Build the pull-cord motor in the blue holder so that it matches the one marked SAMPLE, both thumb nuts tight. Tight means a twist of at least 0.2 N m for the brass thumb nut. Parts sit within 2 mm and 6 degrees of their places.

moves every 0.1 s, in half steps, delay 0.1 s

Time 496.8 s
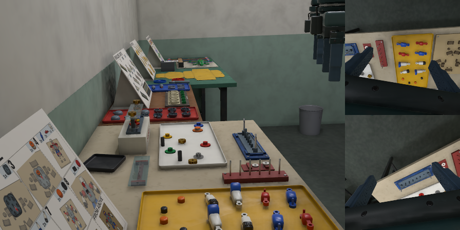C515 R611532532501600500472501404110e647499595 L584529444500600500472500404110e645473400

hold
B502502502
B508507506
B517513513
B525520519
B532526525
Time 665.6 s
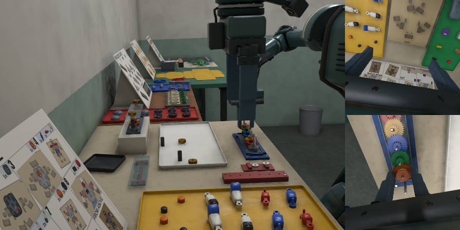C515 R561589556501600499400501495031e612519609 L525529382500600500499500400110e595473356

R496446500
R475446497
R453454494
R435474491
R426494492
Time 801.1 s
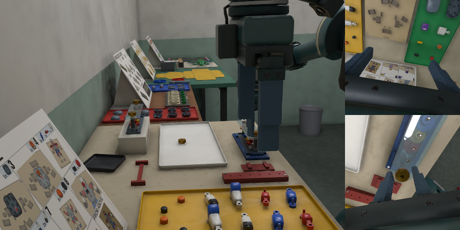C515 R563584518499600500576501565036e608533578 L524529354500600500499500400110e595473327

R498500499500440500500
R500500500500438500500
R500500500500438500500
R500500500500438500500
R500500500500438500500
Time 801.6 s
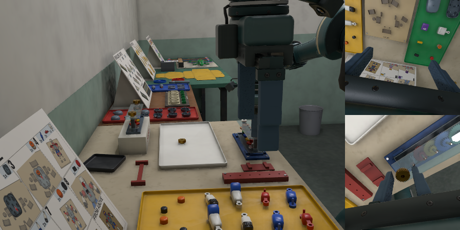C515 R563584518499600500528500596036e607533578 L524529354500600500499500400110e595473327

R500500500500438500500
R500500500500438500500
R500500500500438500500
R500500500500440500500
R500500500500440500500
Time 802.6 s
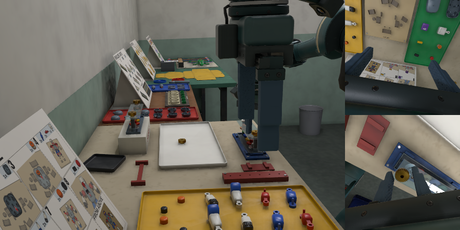C515 R562584519500600499423500563036e607531578 L524529354500600500499500400110e595473327

R500500500500438500500
R500500500500438500500
R500500500500446500500
R502500501500470500500
hold
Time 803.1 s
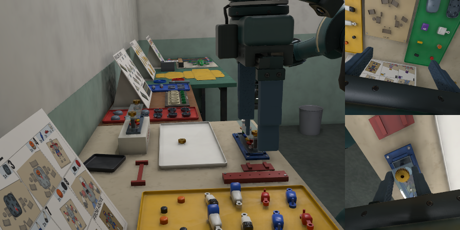C515 R562584519500600499401500512036e607530578 L524529354500600500499500400110e595473327

R500500500
hold
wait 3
R500500500500500500492
hold
R500500500500500500492
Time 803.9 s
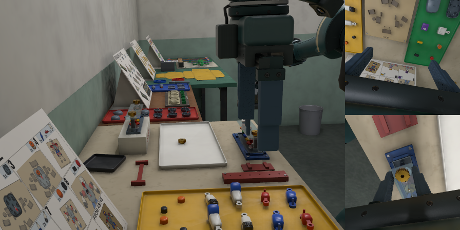C515 R562584519500600499400500509033e607530578 L524529354500600500499500400110e595473327

R500500500500500500492
R500500500500500500492
hold
hold
R500500500500500500492
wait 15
R500500500500508500500
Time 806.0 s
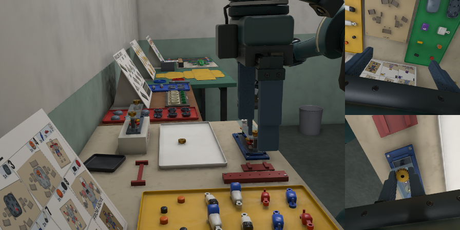C515 R562584519500600499400500509023e607530578 L524529354500600500499500400110e595473327

R500500500500532500500
R500500500500552500500
R500500500500562500500
R500500500500564500500
R500500500500564500500
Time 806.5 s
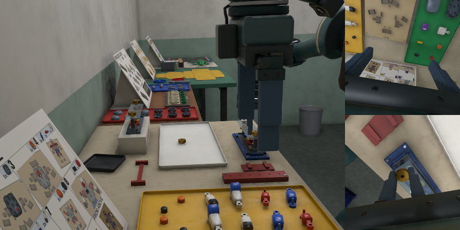C515 R562584519500600499411500546023e607530578 L524529354500600500499500400110e595473327

R500500500500564500500
R500500500500564500500
R500500500500562500500
R500500500499562502500
R500500500499564502500
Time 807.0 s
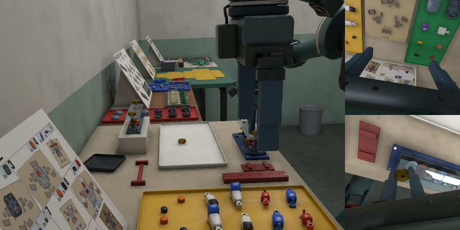C515 R563584519499600499452500588023e607531578 L524529354500600500499500400110e595473327

R500500500500564500500
R500500500498556499500
R500500500500532500500
R500500500500510500500
hold
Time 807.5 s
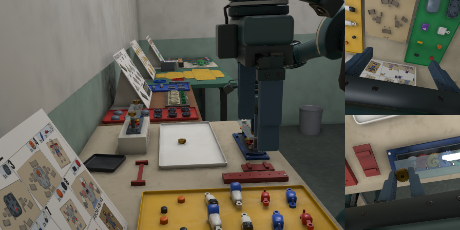C515 R563584519499600499495501600023e608532578 L524529354500600500499500400110e595473327

hold
R500500500500500500515
R500500500500500500513
hold
hold
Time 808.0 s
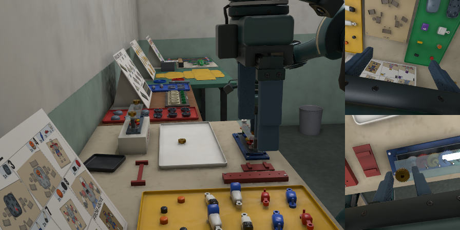C515 R563584519499600499495501600036e608532578 L524529354500600500499500400110e595473327

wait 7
R500500500500500500492
hold
hold
R500500500500500500492
hold
R500500500500500500492
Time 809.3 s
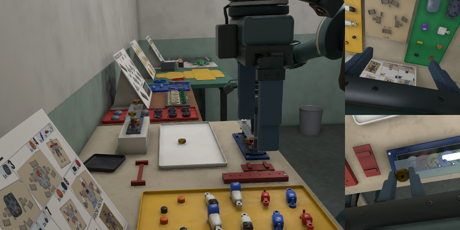C515 R563584519499600499495501600024e608532578 L524529354500600500499500400110e595473327

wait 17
R500500500500504500500
R500500500500514500500
R500500500500526500500
R500500500500530500500
R500500500500530500500
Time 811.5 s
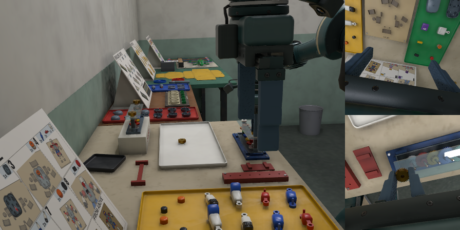C515 R563584519499600500505501600023e608532578 L524529354500600500499500400110e595473327

R500500500500532500500
R500500500500532500500
R500500500500530500500
R500500500500530500500
R500500500500530500500
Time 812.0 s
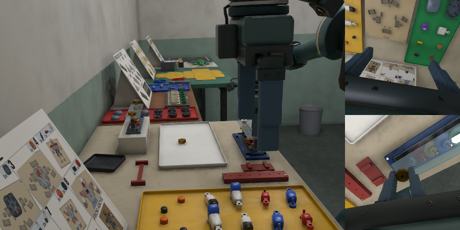C515 R563584518499600500534501594023e608533578 L524529354500600500499500400110e595473327

R500500500500530500500
R500500500500532500500
R500500500498532499500
R500500500498530499500
R500500500499530502500
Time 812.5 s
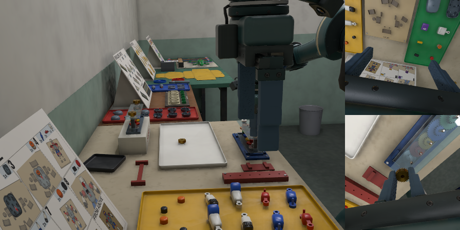C515 R563584518499600500560501580023e608534578 L524529354500600500499500400110e595473327

R500500500499530502500
R500500500500530500500
R500500500500530500500
R500500500500528500500
R500500500500516500500
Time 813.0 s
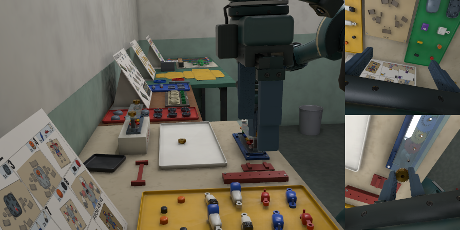C515 R563584518499600500580501560023e608534578 L524529354500600500499500400110e595473327

hold
hold
R500500500500508500500
R500500500500530500500
R500500500500552500500
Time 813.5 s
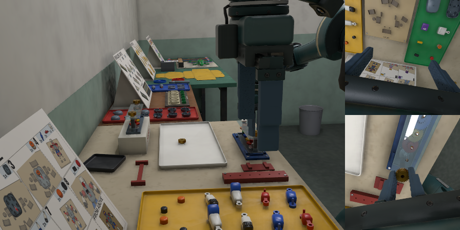C515 R563584518499600500585501552023e608534577 L524529354500600500499500400110e595473327

R500500500499560502500
R500500500499562502500
R500500500500562500500
R500500500500554500500
R500500500500530500500
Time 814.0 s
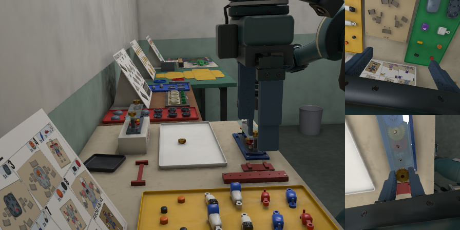C515 R563584517499600501600501501023e609536577 L524529354500600500499500400110e595473327

hold
hold
R500500500500500500515
R500500500500500500513
hold
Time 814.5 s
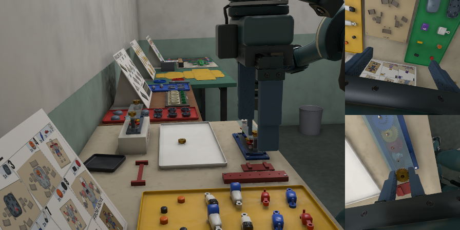C515 R563584517499600501599501488026e609536577 L524529354500600500499500400110e595473327

hold
hold
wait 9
R500500500500492500500
R500500500500470500500
R500500500500448500500
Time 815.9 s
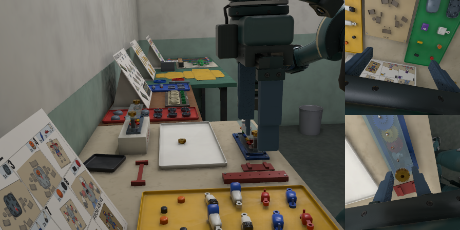C515 R563584517499600501600501490036e609536577 L524529354500600500499500400110e595473327

R500500500500438500500
R500500500500438500500
R500500500500438500500
R500500500502438501500
R500500500502438501500
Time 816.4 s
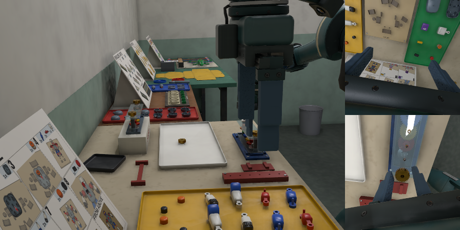C515 R563584518499600500590501543036e608535577 L524529354500600500499500400110e595473327

R500500500500438500500
R500500500500440500500
R500500500500440500500
R498500499500438500500
R500500500500438500500
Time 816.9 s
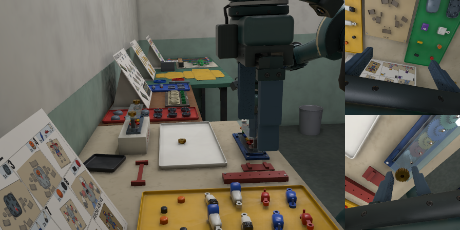C515 R563584518498600500552501585036e608533578 L524529354500600500499500400110e595473327

R501500498500438500500
R501500498500438500500
R500500500500438500500
R499500502500438500500
R500500500500438500500
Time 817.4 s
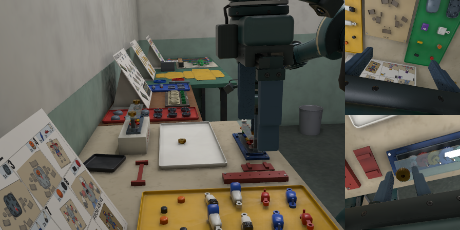C515 R563584519498600499496501600036e608532578 L524529354500600500499500400110e595473327

R500500500502440501500
R500500500502440501500
R500500500500438500500
R500500500500438500500
R500500500500438500500
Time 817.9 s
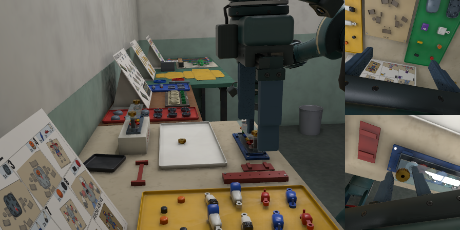C515 R563584519499600499442500582036e608531578 L524529354500600500499500400110e595473327

R500500500500438500500
R500500500501438498500
R500500500501438498500
R500500500500438500500
R500500500500446500500
